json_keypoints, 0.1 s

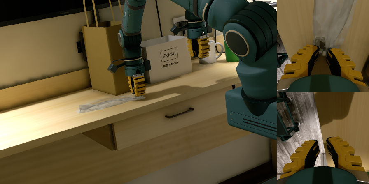R 560 -30 122, 0 0 -100, 100 0 0, 18. L 639 196 28, 0 0 -100, 98 -20 0, 18. Camera -754 952 444, 85 -46 -26, -50 -85 -14
{"right": {"points": [559.7, -30.0, 241.6, 540.9, -30.0, 121.6, 578.6, -30.0, 121.6]}, "left": {"points": [639.4, 196.3, 148.2, 657.7, 192.6, 28.2, 621.0, 200.1, 28.3]}}

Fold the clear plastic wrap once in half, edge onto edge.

{"right": {"points": [559.5, -29.7, 241.5, 541.8, -29.9, 121.5, 577.8, -30.0, 121.6]}, "left": {"points": [638.4, 197.3, 135.2, 655.7, 193.1, 15.2, 621.0, 201.7, 15.3]}}
